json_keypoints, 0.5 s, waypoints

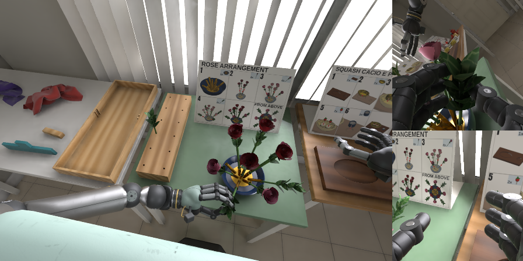R 539 -409 254, 85 36 -38, 38 -93 -2, 66, tips 0 -43 145, 23 41 146, 0 41 146, -23 41 146. L 309 -53 122, 10 -99 -3, -58 -3 -82, 24, tips 0 21 145, 23 -12 147, 0 -21 146, -23 -17 146. Base. Camera 125 13 739, 59 11 -80, 18 -98 0
{"right": {"points": [436.4, -452.2, 299.7, 522.7, -369.7, 255.2, 555.0, -449.2, 253.4], "thumb": [0.0, -42.6, 144.6], "index": [23.0, 41.0, 146.3], "middle": [0.0, 40.9, 146.5], "ring": [-23.0, 40.6, 146.3]}, "left": {"points": [297.3, 65.9, 125.2, 296.4, -54.2, 103.9, 321.7, -52.7, 139.8], "thumb": [0.0, 20.7, 144.9], "index": [23.0, -11.9, 146.8], "middle": [0.0, -21.0, 146.3], "ring": [-23.0, -17.4, 146.2]}, "base": [0.0, 0.0, 0.000]}

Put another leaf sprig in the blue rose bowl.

{"right": {"points": [436.5, -452.0, 299.8, 522.7, -369.2, 255.2, 555.3, -449.3, 253.5], "thumb": [0.0, -42.3, 144.6], "index": [23.0, 41.8, 146.2], "middle": [0.0, 41.5, 146.4], "ring": [-23.0, 40.4, 146.3]}, "left": {"points": [306.9, 62.5, 117.5, 310.3, -57.3, 102.2, 327.0, -56.3, 125.9], "thumb": [0.0, 11.7, 142.0], "index": [23.0, -9.8, 146.2], "middle": [0.0, -12.9, 143.7], "ring": [-23.0, -12.0, 144.4]}}
